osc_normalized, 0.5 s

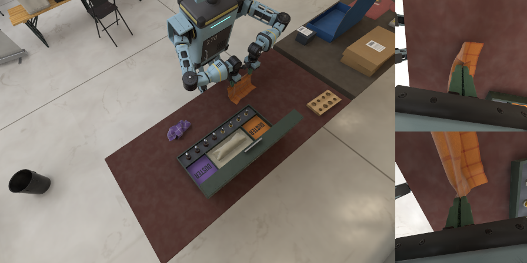R 381 -97 943, 0 0 -100, 100 0 0, 2. L 381 78 944, 0 0 -100, 100 0 0, 2. Base. Camera 1022 -785 2036, -41 21 -89, 60 79 -9

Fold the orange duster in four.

[-0.268, 0.006, -0.217, 0.000, 0.000, 0.000, 1.00, -0.264, -0.003, -0.210, 0.000, 0.000, 0.000, 1.00, 0.000, 0.000, 0.000]
